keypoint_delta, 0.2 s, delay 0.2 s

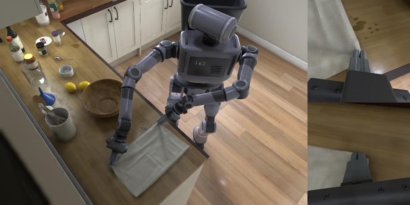R -185 1155 523, -29 70 -65, -91 1 42, 2. L 66 1156 783, -70 70 -16, -24 -3 97, 2. Camera 1193, 2 78 62, 100 -2 0

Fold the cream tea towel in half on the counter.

R500507502504501499496501503 L498509502500500496498500504
